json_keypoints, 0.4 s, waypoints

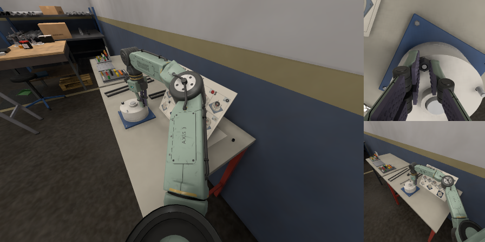R 851 126 95, 0 1 -100, -81 59 0, 12. Base. Head -8 42. Camera 239 -11 491, 73 -10 -67, -14 -99 0
{"arm": {"points": [851.2, 125.7, 215.4, 864.4, 116.8, 95.4, 838.2, 135.8, 95.4]}, "base": [0.0, 0.0, 0.000], "head": [-0.140, 0.735]}

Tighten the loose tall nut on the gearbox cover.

{"arm": {"points": [848.5, 124.7, 215.6, 871.0, 127.8, 95.4, 824.1, 121.4, 95.8]}, "base": [0.0, -0.2, -0.001]}
